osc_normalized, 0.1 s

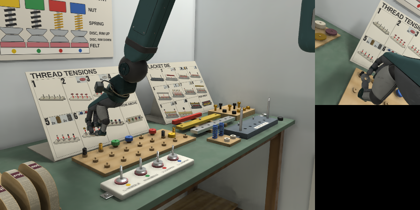R 681 183 91, 1 23 -97, 100 -5 0, 10, tips 17 28 107, 18 63 108, 7 44 67. Camera -18 574 341, 72 -66 -20, -68 -74 0

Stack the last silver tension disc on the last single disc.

[0.000, 0.000, 0.052, 0.000, 0.000, 0.000, 0.86, 0.000, 0.000, 0.000, 0.000, 0.000, 0.000, 0.000, 0.000, 0.000]
